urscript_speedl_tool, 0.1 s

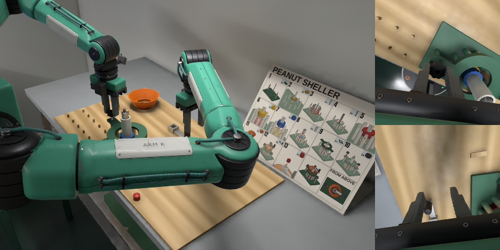R 27 592 915, 0 100 0, -76 0 -65, 45. L -243 585 986, 0 100 0, 84 0 -54, 27. Camera 723, 1 54 84, 100 -1 0

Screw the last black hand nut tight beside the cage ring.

speedl(in_tool([0.000, 0.000, 0.000, 0.00, 0.00, 0.00]), a=5) # right
rq_move(150) # right
speedl(in_tool([0.002, 0.005, 0.006, 0.00, 0.00, 0.00]), a=5) # left
rq_move(204) # left
